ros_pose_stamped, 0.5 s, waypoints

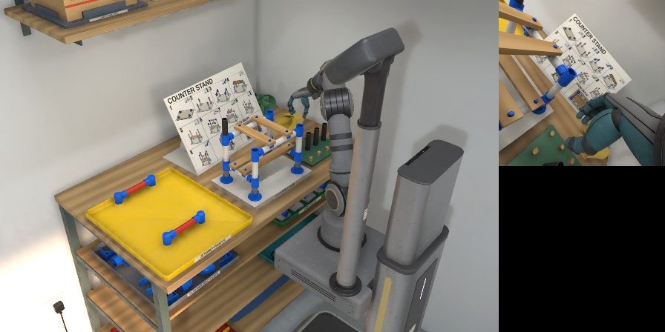R 459 -276 191, 1 1 -100, 99 13 1, 34, tips 12 16 105, 18 63 105, 3 63 105. Base. Camera -541 1062 1097, 56 -60 -57, -73 -68 0
pose: {position: {x: 0.4588, y: -0.2765, z: 0.1907}, orientation: {x: -0.659, y: -0.752, z: -0.007, w: 0.001}}
gripper: {position: 0.0339}
thumb: {thumb_x: 0.0123, thumb_y: 0.0162, thumb_z: 0.1046}
index: {index_x: 0.0182, index_y: 0.0626, index_z: 0.1054}
middle: {middle_x: 0.0031, middle_y: 0.0630, middle_z: 0.1051}
base: {forward: 0.0000, left: 0.0000, turn_left: 0.000}

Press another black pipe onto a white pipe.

pose: {position: {x: 0.4440, y: -0.3303, z: 0.1053}, orientation: {x: -0.660, y: -0.751, z: 0.000, w: 0.000}}
gripper: {position: 0.0340}
thumb: {thumb_x: 0.0125, thumb_y: 0.0156, thumb_z: 0.1046}
index: {index_x: 0.0182, index_y: 0.0622, index_z: 0.1053}
middle: {middle_x: 0.0032, middle_y: 0.0625, middle_z: 0.1050}
base: {forward: 0.0000, left: -0.0001, turn_left: 0.000}
